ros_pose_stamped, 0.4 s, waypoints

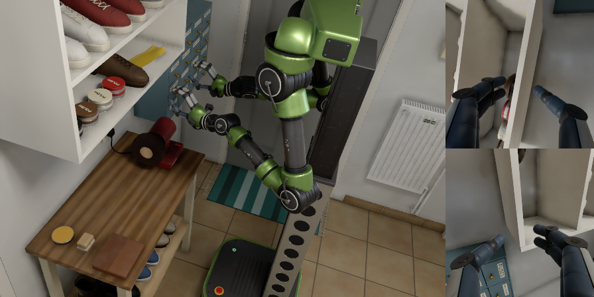R 464 -135 519, 95 0 33, -33 0 95, 45, tips 0 -32 145, 12 30 146, -12 31 146. L 463 68 519, 91 -26 33, 32 -9 -94, 45, tips 0 31 146, 12 -30 147, -12 -31 147. Camera -7 1241 1358, 17 -75 -65, -94 -31 11
right_pose: {position: {x: 0.4637, y: -0.1354, z: 0.5188}, orientation: {x: 0.411, y: 0.410, z: 0.576, w: 0.575}}
right_gripper: {position: 0.0451}
right_thumb: {thumb_x: 0.0000, thumb_y: -0.0318, thumb_z: 0.1452}
right_index: {index_x: 0.0115, index_y: 0.0303, index_z: 0.1464}
right_middle: {middle_x: -0.0115, middle_y: 0.0305, middle_z: 0.1463}
left_pose: {position: {x: 0.4634, y: 0.0682, z: 0.5186}, orientation: {x: -0.347, y: 0.463, z: -0.651, w: 0.491}}
left_gripper: {position: 0.0446}
left_thumb: {thumb_x: 0.0000, thumb_y: 0.0312, thumb_z: 0.1460}
left_index: {index_x: 0.0115, index_y: -0.0303, index_z: 0.1468}
left_middle: {middle_x: -0.0115, middle_y: -0.0306, middle_z: 0.1469}

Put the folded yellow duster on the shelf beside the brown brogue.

right_pose: {position: {x: 0.4615, y: -0.1351, z: 0.5108}, orientation: {x: 0.415, y: 0.414, z: 0.573, w: 0.573}}
right_gripper: {position: 0.0447}
right_thumb: {thumb_x: 0.0000, thumb_y: -0.0312, thumb_z: 0.1452}
right_index: {index_x: 0.0115, index_y: 0.0301, index_z: 0.1463}
right_middle: {middle_x: -0.0115, middle_y: 0.0306, middle_z: 0.1462}
left_pose: {position: {x: 0.4613, y: 0.0686, z: 0.5107}, orientation: {x: -0.352, y: 0.469, z: -0.647, w: 0.487}}
left_thumb: {thumb_x: 0.0000, thumb_y: 0.0312, thumb_z: 0.1459}
left_index: {index_x: 0.0115, index_y: -0.0309, index_z: 0.1467}
left_middle: {middle_x: -0.0115, middle_y: -0.0308, middle_z: 0.1469}
